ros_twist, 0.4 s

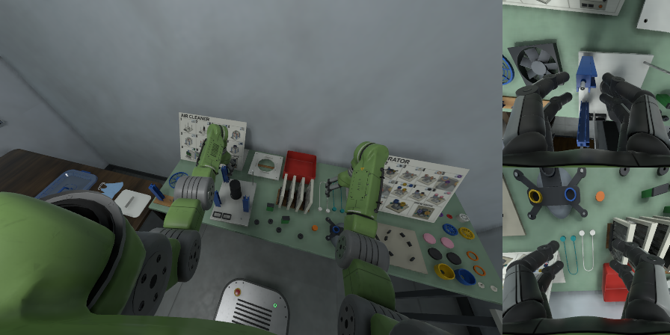R 578 -246 210, 0 0 -100, 0 100 0, 78, tips 18 -47 146, 18 47 147, -18 47 147, -18 -47 147. L 603 315 143, -1 2 -100, 10 -99 -2, 48, tips 18 31 147, 18 -33 146, -18 -31 146, -18 31 147. Base. Head 16 52. Camera 108 21 879, 59 17 -79, 27 -96 0

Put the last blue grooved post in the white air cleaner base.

right_twist: {linear: {x: 0.000, y: 0.000, z: 0.000}, angular: {x: 0.00, y: 0.00, z: 0.00}}
right_gripper: {position: 0.078}
right_thumb: {thumb_x: 0.000, thumb_y: 0.000, thumb_z: 0.000}
right_index: {index_x: 0.000, index_y: 0.000, index_z: 0.000}
right_middle: {middle_x: 0.000, middle_y: 0.000, middle_z: 0.000}
right_ring: {ring_x: 0.000, ring_y: 0.000, ring_z: 0.000}
left_twist: {linear: {x: -0.006, y: 0.006, z: 0.067}, angular: {x: 0.00, y: 0.00, z: 0.04}}
left_gripper: {position: 0.046}
left_thumb: {thumb_x: 0.000, thumb_y: 0.000, thumb_z: 0.000}
left_index: {index_x: 0.000, index_y: 0.000, index_z: 0.000}
left_middle: {middle_x: 0.000, middle_y: 0.000, middle_z: 0.000}
left_ring: {ring_x: 0.000, ring_y: 0.000, ring_z: 0.000}
cmd_vel: {linear: {x: 0.000, y: 0.000}, angular: {z: 0.000}}
head: {pan: 0.00, tilt: 0.00}
